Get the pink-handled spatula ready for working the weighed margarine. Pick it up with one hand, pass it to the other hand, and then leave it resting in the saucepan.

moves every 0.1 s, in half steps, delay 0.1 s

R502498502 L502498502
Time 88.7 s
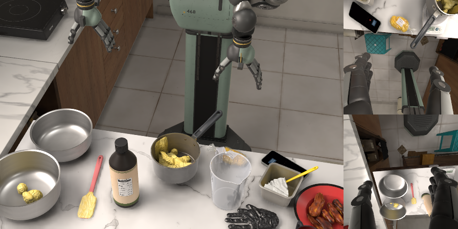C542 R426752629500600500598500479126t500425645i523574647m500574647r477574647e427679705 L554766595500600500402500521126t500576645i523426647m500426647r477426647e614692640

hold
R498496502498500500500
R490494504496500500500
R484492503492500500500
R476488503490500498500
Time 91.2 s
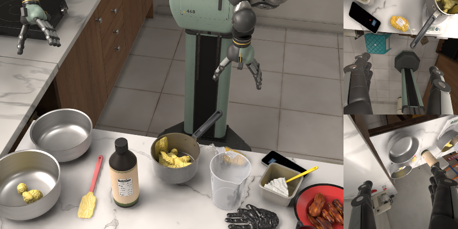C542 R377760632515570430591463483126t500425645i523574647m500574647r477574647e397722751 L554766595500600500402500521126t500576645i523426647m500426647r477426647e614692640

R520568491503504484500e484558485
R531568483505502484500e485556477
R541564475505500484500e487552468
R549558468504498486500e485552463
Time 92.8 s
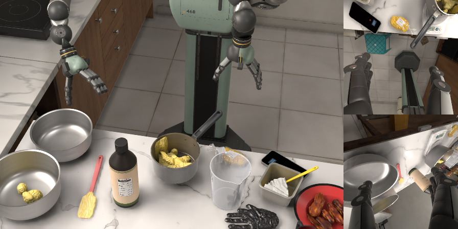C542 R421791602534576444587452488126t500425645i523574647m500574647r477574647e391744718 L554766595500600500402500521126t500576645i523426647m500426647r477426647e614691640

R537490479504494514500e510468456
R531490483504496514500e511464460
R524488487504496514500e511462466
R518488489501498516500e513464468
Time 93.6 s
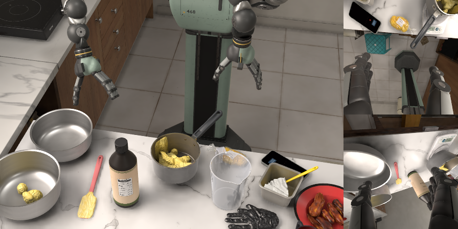C542 R429787595519584449596472491126t500425645i523574647m500574647r477574647e396730705 L554766595500600500402500521126t500576645i523426647m500426647r477426647e614691640

R500486496500500512500e513470484
R498486496500502512500e510472490
R496488500500502510500e510476490
R498488500500500510500e510478490
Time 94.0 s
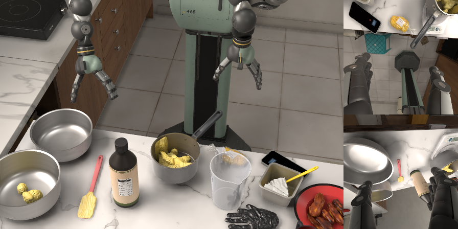C542 R428785594511585449598481490126t500425645i523574647m500574647r477574647e398724702 L554766595500600500402500521126t500576645i523426647m500426647r477426647e614691640

R498490500500500508500e508484490
R498492502500502506500e506488492
R498494502e506490492
hold
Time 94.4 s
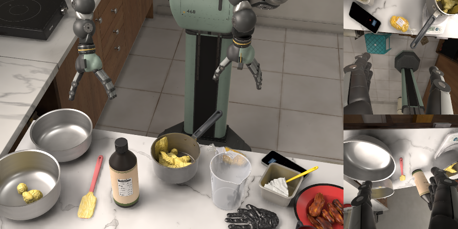C542 R427783594507586449598486489126t500425645i523574647m500574647r477574647e399720702 L554766595500600500402500521126t500576645i523426647m500426647r477426647e614691640

hold
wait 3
R504496504
hold
hold
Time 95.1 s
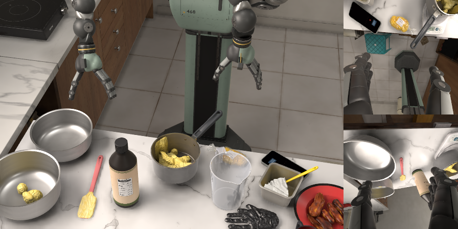C542 R427783594507586449598486489126t500425645i523574647m500574647r477574647e400719702 L554766595500600500402500521126t500576645i523426647m500426647r477426647e614691640

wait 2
Ri500506498r500506498
Ri500516492r500516492
Ri500516492r500516492
Ri500521486r500521486
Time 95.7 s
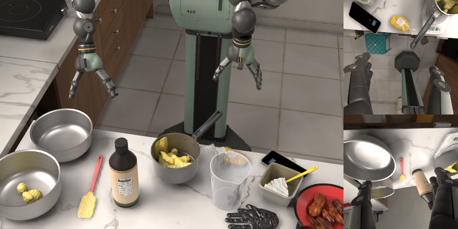C542 R427783594507586449598486489126t500425645i523583643m500574647r477583643e399719702 L554766595500600500402500521126t500576645i523426647m500426647r477426647e614691640

Ri500515489r500515489
Ri500511491r500511491
hold
hold
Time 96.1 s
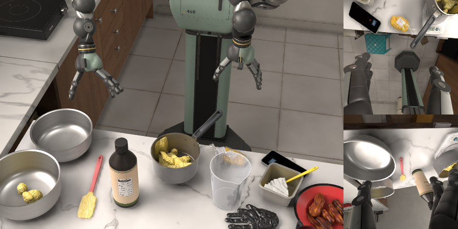C542 R427783594507586449598486489126t500424645i523601630m500574647r477601630e399719702 L554766595500600500402500521126t500576645i523426647m500426647r477426647e614691640

R508502488502496500500t500502500m500498500
R515508472504490498500t500506500m500495500
R521512461506488496500t500509500m500492500
R524516455506486496500t500510500m500490500
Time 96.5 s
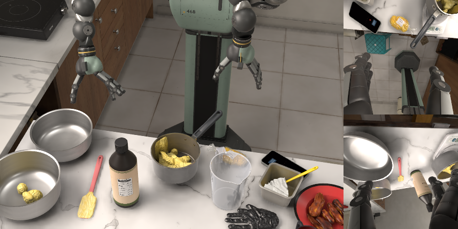C542 R429784590510587451599485494123t500428645i523602629m500570647r477602629e401719698 L554766595500600500402500521126t500576645i523426647m500426647r477426647e614691640

R524522449504486498500t500510500m500490500
R520528447502490498500t500508500m500490500
R516534447500492498500t500507499m500489499
R512536448t500506499m500489499
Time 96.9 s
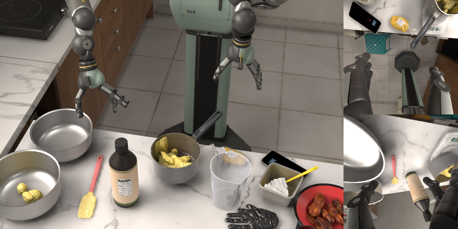C542 R434790578516588455599483502100t500439646i523602629m500557647r477602629e407719686 L554766595500600500402500521126t500576645i523426647m500426647r477426647e614691640

R510540450498498502500t500506500m500489500
R510542450496498502500t500507500m500490496
R508542452494500502500t500508500m500489492e530522455
R506542452t500509500m500489488
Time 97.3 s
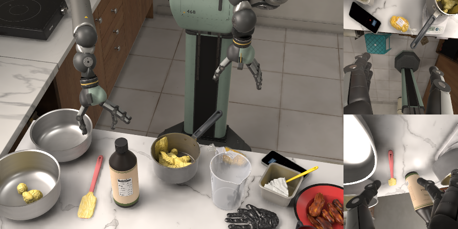C542 R436799567517588455599483504079t500446645i523602629m500543644r477602629e413723676 L554766595500600500402500521126t500576645i523426647m500426647r477426647e614691640

R504542452496502502500t500509497m500490488
R504546452496502504500t500509494m500490492
R504546452494502504500t500509491m500491496
R502546454494502502500t500509488m500498499
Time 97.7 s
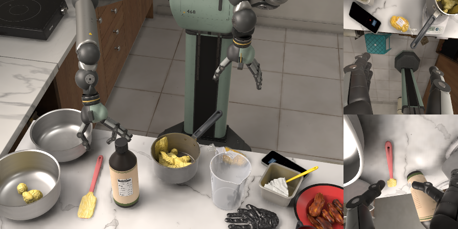C542 R436809556515587452599485504054t500457642i523602629m500529631r477602629e420729666 L554766595500600500402500521126t500576645i523426647m500426647r477426647e614691640

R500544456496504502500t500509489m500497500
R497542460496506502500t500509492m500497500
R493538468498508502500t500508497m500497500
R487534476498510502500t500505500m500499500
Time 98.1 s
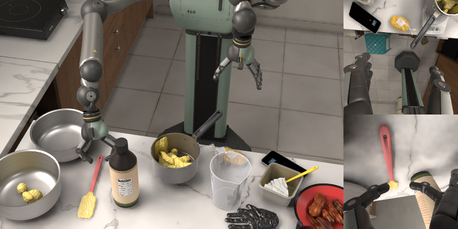C542 R436819546512586450599486501038t500469629i523602629m500525631r477602629e428737658 L554766595500600500402500521126t500576645i523426647m500426647r477426647e614691640

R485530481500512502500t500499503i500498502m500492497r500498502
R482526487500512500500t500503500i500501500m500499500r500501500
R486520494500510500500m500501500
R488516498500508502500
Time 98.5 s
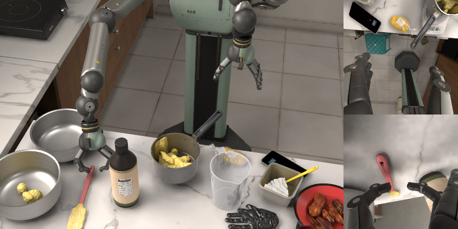C542 R432826542508586449599486493031t500472630i523603629m500521630r477603629e436744653 L554766595500600500402500521126t500576645i523426647m500426647r477426647e614691640

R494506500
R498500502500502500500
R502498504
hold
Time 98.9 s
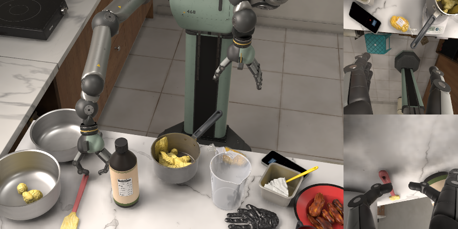C542 R431828541506586449599487490031t500474629i523602630m500523630r477602630e438747652 L554766595500600500402500521126t500576645i523426647m500426647r477426647e614691640

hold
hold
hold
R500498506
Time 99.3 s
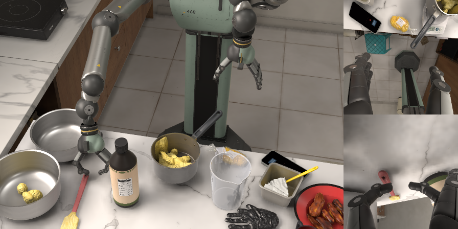C542 R431828541506586449599487490031t500474629i523602630m500523630r477602630e438747652 L554766595500600500402500521126t500576645i523426647m500426647r477426647e614691640

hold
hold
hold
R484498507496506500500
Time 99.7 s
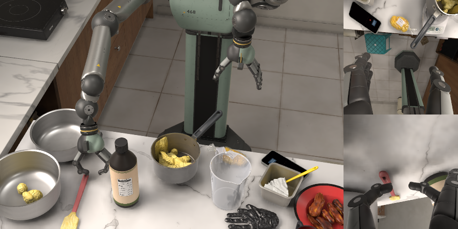C542 R431828541506586449599487490031t500474629i523601630m500523630r477602630e438747652 L554766595500600500402500521126t500576645i523426647m500426647r477426647e614691640

R470498511494514502500
R468500501492518502500
R475502483492520500500
R481504473492520500500
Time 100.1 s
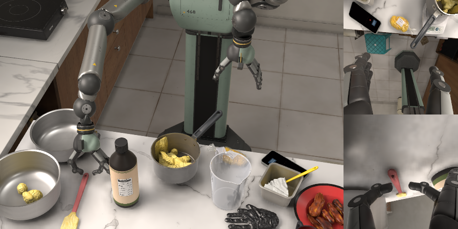C542 R425828540500584445597487480031t500474629i523601630m500523630r477601630e434747654 L554766595500600500402500521126t500576645i523426647m500426647r477426647e614691640

R489502474492516502500
R493502482494512502500
R492500488496510502500
R496500496
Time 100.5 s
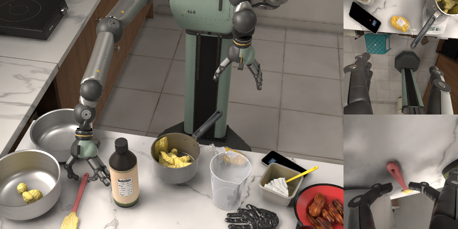C542 R422829534494581442594486470031t500474629i523601630m500523630r477601630e442752650 L554766595500600500402500521126t500576645i523426647m500426647r477426647e614691640

hold
R502496506498502500500
hold
hold
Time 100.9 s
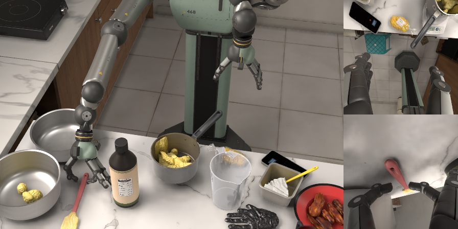C542 R421829533492580441594486468031t500474629i523601630m500523630r477601630e446754649 L554766595500600500402500521126t500576645i523426647m500426647r477426647e614691640

hold
hold
R504496508
R506496510
hold
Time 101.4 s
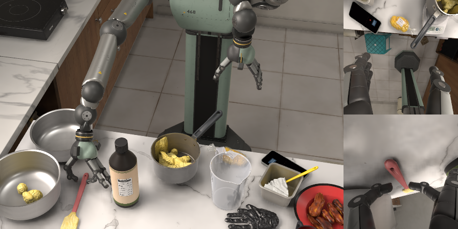C542 R421829533492580441594486468031t500474629i523601630m500523630r477601630e445754649 L554766595500600500402500521126t500576645i523426647m500426647r477426647e614691640

hold
hold
hold
R502500508
R502504510
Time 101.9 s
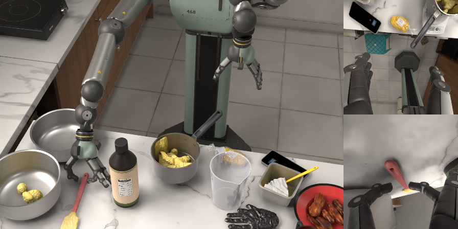C542 R421829534492580441594486468031t500474629i523601630m500523630r477601630e443753650 L554766595500600500402500521126t500576645i523426647m500426647r477426647e614691640

R502508510
R504510508
R504510506
R504508506
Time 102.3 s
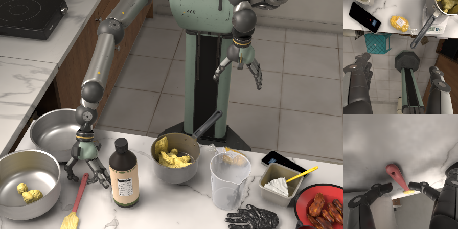C542 R421831534492580441594486468031t500474629i523601630m500523630r477601630e443754650 L554766595500600500402500521126t500576645i523426647m500426647r477426647e614691640

R504508506
R502508506500500502500
R502508506
R502496506500500500500
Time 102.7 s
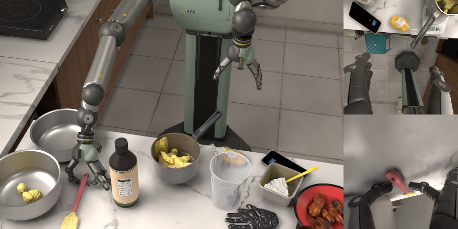C542 R422833534492580441594486468031t500475628i523601630m500523630r477601630e444756649 L554766595500600500402500521126t500576645i523426647m500426647r477426647e614691640

hold
R502496506
hold
hold
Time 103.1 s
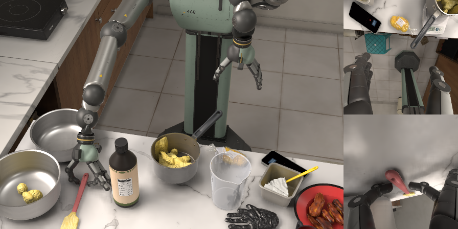C542 R422833534492581441594486468031t500475628i523601630m500523630r477601630e445756649 L554766595500600500402500521126t500576645i523426647m500426647r477426647e614691640

Rt500500501
Ri500501499m500499500r500501499
R500498506t500504500m500496500
R500502508t500505500
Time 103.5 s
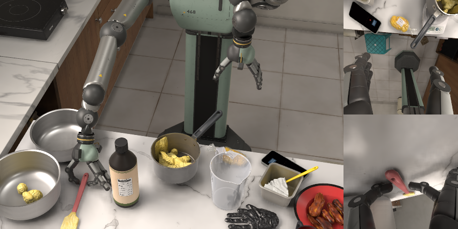C542 R422833534492581441594486468030t500475629i523601631m500523630r477601631e444756649 L554766595500600500402500521126t500576645i523426647m500426647r477426647e614691640

R502502508m500496501
Rt500503500m500496500
Rt500502500m500495500
Rt500503500m500495500
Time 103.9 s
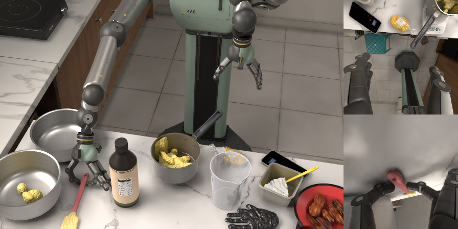C542 R421834534492580441594486468021t500479629i523601631m500518631r477601631e445756649 L554766595500600500402500521126t500576645i523426647m500426647r477426647e614691640

Rt500503500m500495500
Rt500503500m500495500
Rt500504500m500498500
Rt500504498i500501499m500491495r500501499
